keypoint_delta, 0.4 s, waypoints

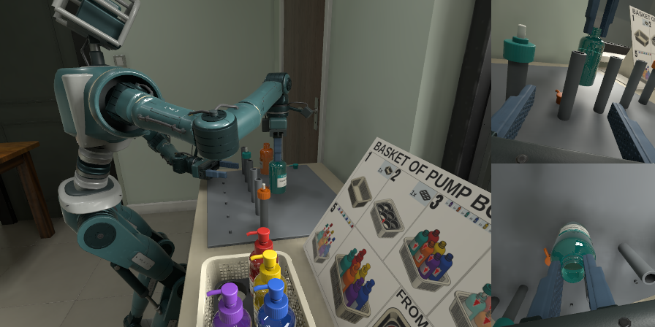R 85 266 799, 0 100 0, -8 0 -100, 24. L -70 346 901, 91 0 -42, -42 0 -91, 80. Base. Camera 1241, -1 34 94, 100 4 0

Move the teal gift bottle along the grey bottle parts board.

R500421500488500475510500525 L500500500500500500500500500
